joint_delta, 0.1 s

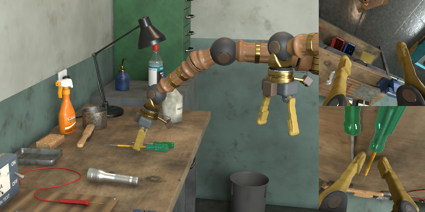R joints 101 38 -27 52 37 -32 -22, 470 -706 20, 24 -24 -94, 71 70 0, 29. L joints 116 2 77 85 116 82 -102, 427 -61 257, 0 0 -100, 0 100 0, 100. Torso joints 481. Camera 1391 859 661, -52 -81 -26, -84 54 0

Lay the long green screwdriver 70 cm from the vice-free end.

R496501500494500495502490
